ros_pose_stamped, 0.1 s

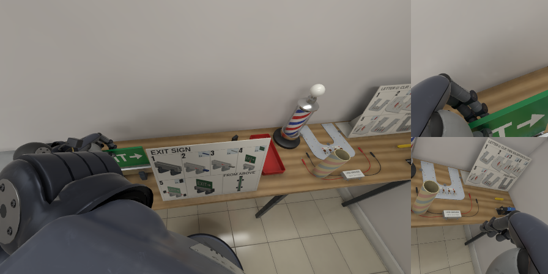R 459 -382 388, 0 0 -100, 100 0 0, 96, tips 15 -12 123, 21 106 124, 4 106 125, -13 107 122, -28 104 102. L 191 526 204, 30 -29 -91, -76 -65 -4, 3, tips 15 -35 124, 24 -53 125, 5 -52 125, -10 -43 56, -22 -42 51. Base. Head 34 52. Camera 112 42 725, 51 34 -79, 56 -83 0
right_pose: {position: {x: 0.4590, y: -0.3825, z: 0.3880}, orientation: {x: 0.707, y: 0.707, z: 0.000, w: 0.000}}
right_gripper: {position: 0.0960}
right_thumb: {thumb_x: 0.0150, thumb_y: -0.0120, thumb_z: 0.1231}
right_index: {index_x: 0.0211, index_y: 0.1056, index_z: 0.1242}
right_middle: {middle_x: 0.0040, middle_y: 0.1062, middle_z: 0.1253}
right_ring: {ring_x: -0.0125, ring_y: 0.1067, ring_z: 0.1216}
right_little: {little_x: -0.0282, little_y: 0.1044, little_z: 0.1022}
left_pose: {position: {x: 0.1905, y: 0.5258, z: 0.2044}, orientation: {x: 0.885, y: -0.413, z: 0.201, w: 0.072}}
left_gripper: {position: 0.0028}
left_thumb: {thumb_x: 0.0150, thumb_y: -0.0349, thumb_z: 0.1239}
left_index: {index_x: 0.0237, index_y: -0.0533, index_z: 0.1249}
left_middle: {middle_x: 0.0046, middle_y: -0.0522, middle_z: 0.1251}
left_ring: {ring_x: -0.0100, ring_y: -0.0430, ring_z: 0.0561}
left_little: {little_x: -0.0220, little_y: -0.0417, little_z: 0.0508}
base: {forward: 0.0000, left: 0.0000, turn_left: 0.000}
head: {pan: 0.592, tilt: 0.907}

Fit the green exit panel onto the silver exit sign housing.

right_pose: {position: {x: 0.4590, y: -0.3827, z: 0.3879}, orientation: {x: 0.707, y: 0.707, z: 0.000, w: 0.000}}
left_pose: {position: {x: 0.1929, y: 0.5239, z: 0.2053}, orientation: {x: 0.878, y: -0.430, z: 0.198, w: 0.069}}
left_gripper: {position: 0.0000}
left_thumb: {thumb_x: 0.0150, thumb_y: -0.0519, thumb_z: 0.1179}
left_index: {index_x: 0.0217, index_y: -0.0473, index_z: 0.1229}
left_middle: {middle_x: 0.0049, middle_y: -0.0417, middle_z: 0.1194}
left_ring: {ring_x: -0.0105, ring_y: -0.0425, ring_z: 0.0556}
left_little: {little_x: -0.0216, little_y: -0.0417, little_z: 0.0507}
